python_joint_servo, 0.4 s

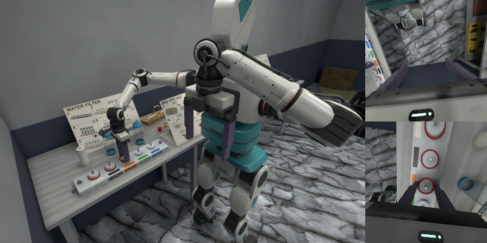R joints 93 61 -112 96 -90 71 34, 461 -362 857, 0 0 -100, 0 -100 0, 58. L joints 110 37 -73 98 112 -116 69, 406 170 1186, 0 0 -100, 0 100 0, 128. Torso joints 388. Base. Camera 759 475 1516, -57 -66 -48, -75 66 -2
right.servo_j([1.627, 1.070, -1.953, 1.669, -1.575, 1.239, 0.592])
right.gripper.move(0.058)
left.servo_j([1.927, 0.644, -1.274, 1.708, 1.959, -2.017, 1.196])
left.gripper.move(0.128)
torso.move(0.388)
base.move(0.000, 0.000, 0.000)

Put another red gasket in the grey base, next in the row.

right.servo_j([1.606, 1.061, -1.957, 1.658, -1.584, 1.217, 0.593])
right.gripper.move(0.055)
left.servo_j([1.927, 0.644, -1.274, 1.707, 1.958, -2.017, 1.196])
